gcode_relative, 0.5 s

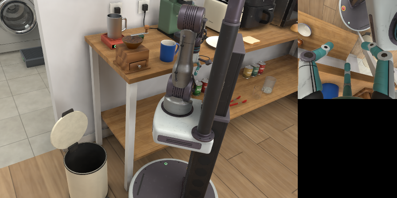R 37 -188 905, 0 0 -100, 80 60 0, 64, tips 0 -39 123, 34 19 123, -34 19 123. Camera 27 941 1530, 14 -80 -58, -97 -22 7

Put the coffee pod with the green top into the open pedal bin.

G91 G1 X-0.3 Y-0.2 Z18.5 A0.0 B0.0 C0.0 S64.0
